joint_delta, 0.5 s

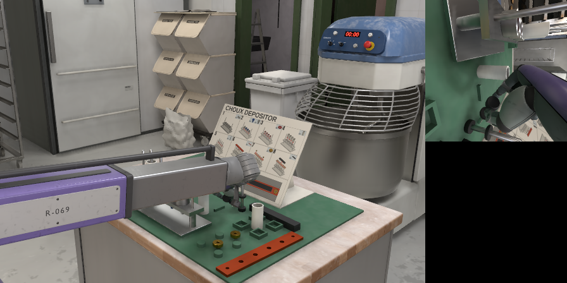R joints 2 84 254 54 -72 -141, 855 119 972, 62 24 -74, -36 93 0, 5, tips 15 29 122, 15 65 122, 7 33 70, -8 29 64, -17 31 56. Torso joints 712. Base. Camera -36 -784 1550, 65 70 -30, 74 -68 0

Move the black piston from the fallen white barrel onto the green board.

R503479493506510481495t500513496i502488497m500500499r500500498l501500501 B500500500
